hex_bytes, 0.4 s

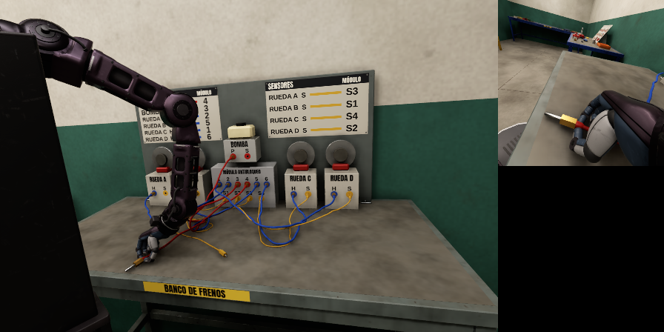R -336 425 723, -26 90 -36, -80 0 60, 2, tips 14 26 90, 16 44 92, 6 37 54, -8 35 48, -18 34 44. Base. Camera 423, -2 22 97, 100 7 0

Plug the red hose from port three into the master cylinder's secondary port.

800800800800800800E217FF7CD8137F388280F8007F982A7FF7F68397FE7F3828800800800
